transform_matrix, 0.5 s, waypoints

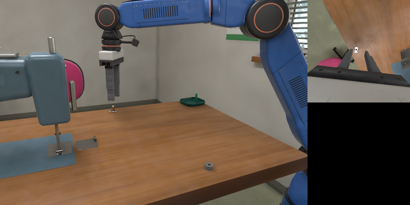R 671 601 70, 0 0 -100, -85 53 0, 48. Camera -123 774 299, 88 -37 -30, -39 -92 2
matrix: -0.532 -0.847 -0.003 0.671 -0.847 0.532 0.001 0.601 0.001 0.003 -1.000 0.070; gripper: 0.048

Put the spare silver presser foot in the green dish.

matrix: -0.505 -0.863 -0.002 0.684 -0.863 0.505 0.005 0.602 -0.004 0.004 -1.000 0.022
